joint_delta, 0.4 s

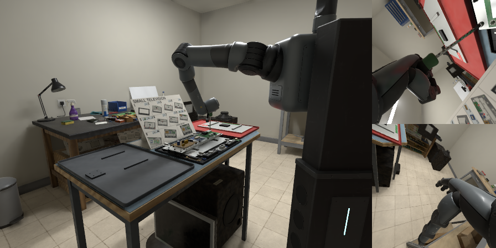R joints 81 120 -105 114 109 -28 -12, 469 -515 183, 0 0 -100, 98 21 0, 96, tips 17 -26 116, 31 121 114, 6 122 115, -20 122 111. L joints 77 81 -121 102 -47 -49 64, 646 354 180, 80 58 -11, -58 81 10, 0, tips 23 -35 94, 25 -44 67, 6 -38 66, -13 -40 61. Torso joints 731. Base. Camera -683 453 370, 98 2 -22, 1 -100 -1

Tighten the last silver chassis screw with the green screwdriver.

R501499501499500498501500t500497498i500500501r500500500 L530508494403160603792500t500499500i500499497m500498493r500499499 T499 B500500500
